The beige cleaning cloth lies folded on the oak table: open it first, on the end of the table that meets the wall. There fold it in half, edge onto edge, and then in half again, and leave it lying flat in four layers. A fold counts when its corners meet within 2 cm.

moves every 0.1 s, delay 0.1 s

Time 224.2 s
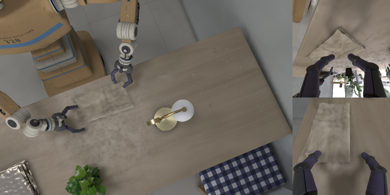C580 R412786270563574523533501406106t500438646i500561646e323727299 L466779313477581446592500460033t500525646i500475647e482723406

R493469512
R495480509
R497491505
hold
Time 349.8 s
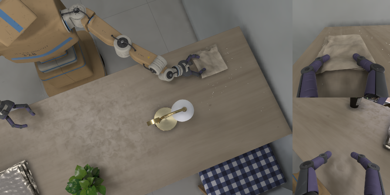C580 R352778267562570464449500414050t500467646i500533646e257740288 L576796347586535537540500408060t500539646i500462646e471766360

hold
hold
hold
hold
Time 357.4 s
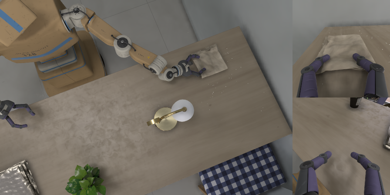C580 R352778267562570464449500414050t500467646i500533646e257740288 L576796347586536537540500408060t500538646i500462647e471766360

hold
hold
hold
L498489502e504495504
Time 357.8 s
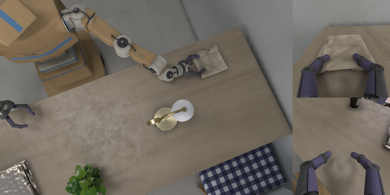C580 R352778267562570464449500414050t500467646i500533646e257740288 L576796347586536537540500408060t500539646i500462647e471766360

L499479502500501500500e507490511
L500477504500507501500e516484527
L499487507500513503500t500499500i500501500e523485544
L498494510500516505500
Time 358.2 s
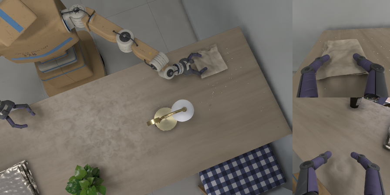C580 R352778267562570464450500414050t500467646i500533646e257740288 L577790347588537529531501405061t500539646i500462647e477760371

L498497509500518506500
L499497508500519506500
L500497508500520506500
L501497507500521505500
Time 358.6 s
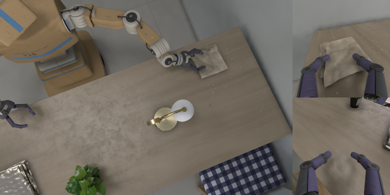C580 R352778267562570464450500414050t500467646i500533646e257741288 L577789350590544506506503400059t500538646i500462647e483758393

L501497507500521505500
L501497506500521505500
L502497506500520505500
L502499506500520505500
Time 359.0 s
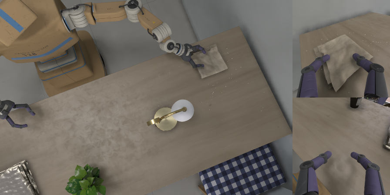C580 R352778267562570464450500414050t500467646i500533646e257741288 L578789352584550481477503403059t500538646i500462647e484760409

L502501507500519505500
L502507507500516504500
L502513506500513503500
L501514505500508502500
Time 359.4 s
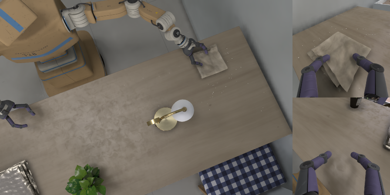C580 R352778267562570464449500414050t500467646i500533646e257741288 L579793353575555463455501411059t500538646i500462647e484761414

L500509503
L498505502
L498501501
hold
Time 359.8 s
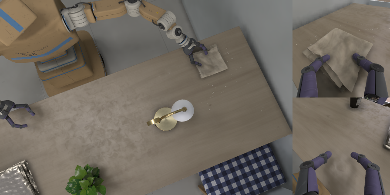C580 R352778267562570464449500414050t500467646i500533646e257741288 L579796354573555461453501412059t500538646i500462647e484761415

Lt500501500i500499500
hold
hold
hold
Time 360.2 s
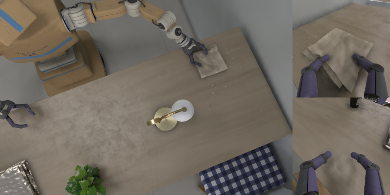C580 R352778267562570464449500414050t500467646i500533646e257741288 L579796354573555461453500412060t500538646i500462647e484761415

hold
hold
hold
hold
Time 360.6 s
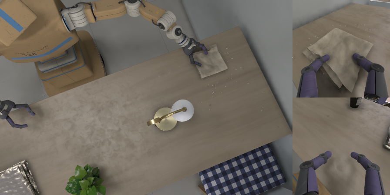C580 R352778267562570464449500414050t500467646i500533646e257741288 L579796354573555461453500412060t500538646i500462647e484761415

hold
hold
L499501501
hold
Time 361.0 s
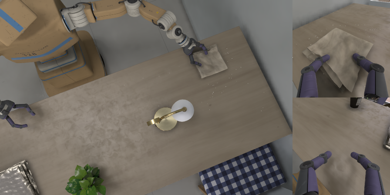C580 R352778267562570464449500414050t500467646i500533646e257741288 L579796354573555461453500412060t500538646i500462647e484761414

hold
L498501501501497500500
L497502498500491498500t500502500
L495502496500485497500
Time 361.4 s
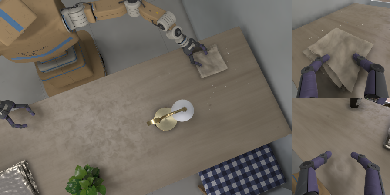C580 R352778267562570464449500414050t500467646i500533646e257741288 L579796353576555464457501410060t500538646i500462647e484761414

L494502495500482496500i500501500
L495501494500481496500
L495501495500482496500
L495501495500482496500
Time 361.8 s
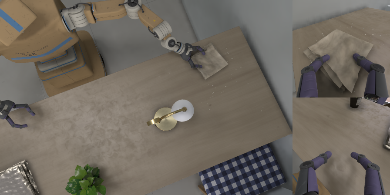C580 R352778267562570464449500414050t500467646i500533646e257741288 L578796351585550484481501402060t500539646i500462647e484760408

L496501495500482495500
L497501494501482495500
L497501494501481495500
L497501493501481495500
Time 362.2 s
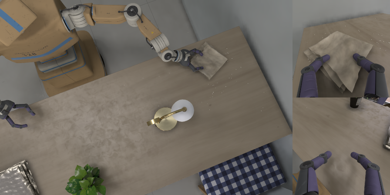C580 R352778267562570464449500414050t500467646i500533646e257740288 L577796349590543508509501400060t500539646i500462647e483758393

L498501493502481495500
L498500493502481496500
L499498490501483495500t500500501
L497501493502485495500
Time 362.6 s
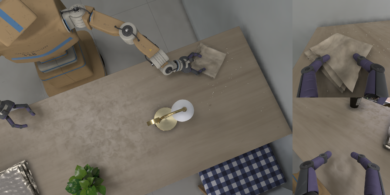C580 R352778267562570464449500414050t500467646i500533646e257740288 L578795346588538527530500405060t500539646i500462647e474762365

L494505502502490498500
L495503507501495500500
Lt500499499i500499500
hold
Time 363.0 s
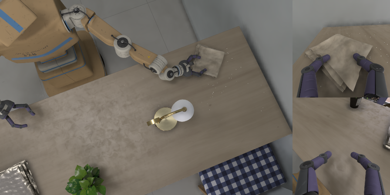C580 R352778267562570464449500414050t500467646i500533646e257740288 L577796346586536536538501408060t500540646i500463647e471766359

Le502503503
Lt500499500
Lt500499500
hold
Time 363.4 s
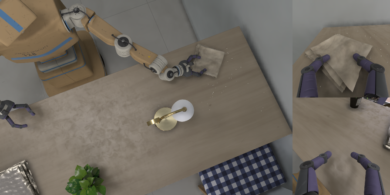C580 R352778267562570464449500414050t500467646i500533646e257740288 L577796346586536536538501408060t500539646i500462646e471766360

hold
hold
hold
L497490502t500498500e503496503
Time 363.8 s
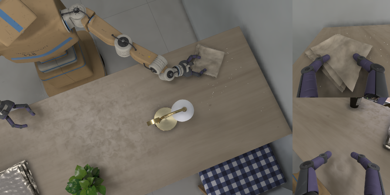C580 R352778267562570464449500414050t500467646i500533646e257740288 L577796346586536536538501408060t500539646i500462646e471766360

L496480502500501500500e506490511
L495479504500506502500t500499500
L493486508500510504500t500501500
L492493512500514507500
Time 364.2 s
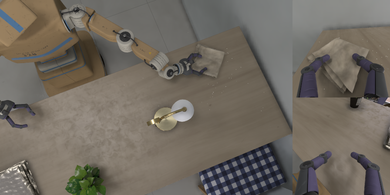C580 R352778267562570464449500414050t500467646i500533646e257740288 L576790347588537529531502405059t500538646i500462646e477760370

L492497512500516508500
L492497512500517508500
L493496510500517508500
L493495510500517508500
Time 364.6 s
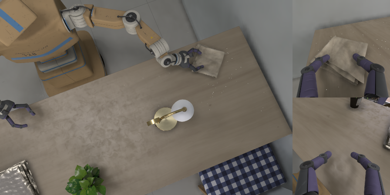C580 R352778267562570464450500414050t500467646i500533646e257740288 L573789351587548506504505400060t500538646i500462646e483757393

L493495509500517508500
L494495509500517507500
L494495509500518507500
L494495509500518507500
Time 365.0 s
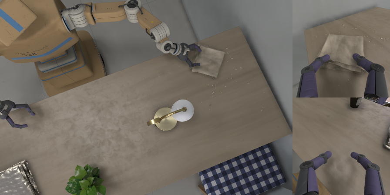C580 R352778267562570464450500414050t500467646i500533646e257740288 L571789354582556488482505402060t500538646i500462646e484758408

L494494509499517507500
L495495509499517507500
L495495509500516507500
L496496506500510504500
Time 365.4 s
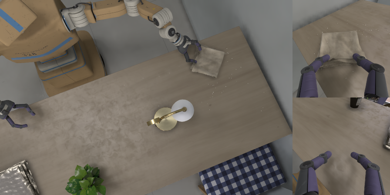C580 R352778267562570464449500414050t500467646i500533646e257740288 L569788357571563469459502409060t500538646i500462646e483759414

hold
hold
hold
hold
L493501502500499501500t500506500i500494500
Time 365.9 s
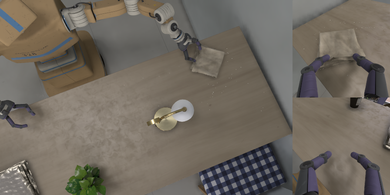C580 R352778267562570464449500414050t500467646i500533646e257740288 L569787357569564467456501410060t500538646i500462646e483759415

L486503504500497502500t500514500i500486500
L483504506501497502500
L484504505501497502500
L489502503
